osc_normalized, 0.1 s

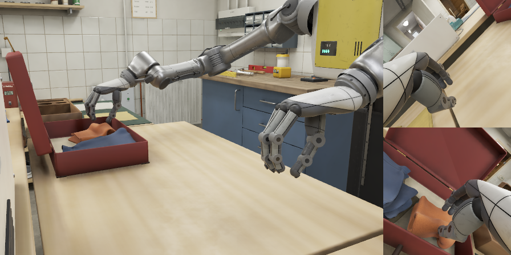R 720 -416 77, 28 2 -96, 96 7 29, 33, tips 15 26 134, 25 76 136, 6 76 135, -11 76 132. L 533 311 123, 34 2 -94, -93 18 -33, 26, tips 15 -30 134, 25 -72 135, 6 -72 135, -11 -72 132. Base. Camera 867 747 311, -36 -90 -23, -93 37 -1

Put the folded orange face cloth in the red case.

[-0.013, -0.010, 0.043, 0.000, 0.019, -0.001, 0.33, 0.000, 0.000, 0.000, 0.000, 0.000, 0.000, 0.000, 0.000, 0.000, 0.000, 0.000, 0.000, 0.000, 0.000, 0.000, 0.000, 0.000, 0.000, 0.50, 0.000, 0.000, 0.000, 0.000, 0.000, 0.000, 0.000, 0.000, 0.000, 0.000, 0.000, 0.000, 0.000, 0.000, 0.000]
